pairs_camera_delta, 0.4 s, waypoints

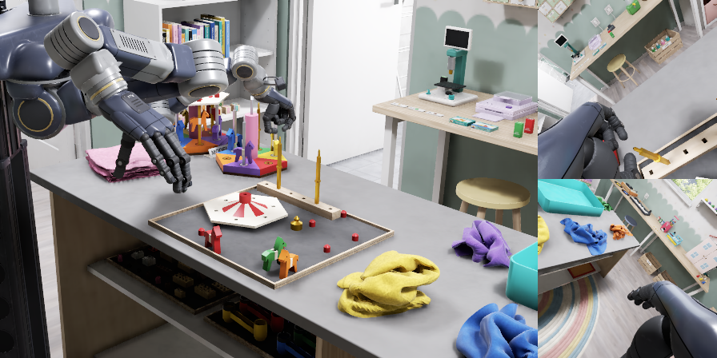R -184 -4 1224, -1 94 35, 93 13 -34, 96, tips 15 -12 123, 21 106 124, 4 106 125, -13 107 122, -28 104 102. L 27 -123 2116, -2 93 36, -71 24 -66, 10, tips 18 -29 106, 18 -64 108, 6 -44 74, -10 -40 66, -21 -39 60. Base. Camera 816, 2 -94 -35

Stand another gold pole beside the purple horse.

R: position x=+0 y=+0 z=+0 thumb thumb_x=+0 thumb_y=+0 thumb_z=+0 | L: position x=+1 y=+21 z=+8 grip=+1 thumb thumb_x=+0 thumb_y=+0 thumb_z=+0 index index_x=+0 index_y=+0 index_z=+0 middle middle_x=+0 middle_y=+0 middle_z=-1 ring ring_x=+0 ring_y=-1 ring_z=-1 little little_x=-1 little_y=+0 little_z=-1 | base forward=+0 left=+0 turn_left=+0.0
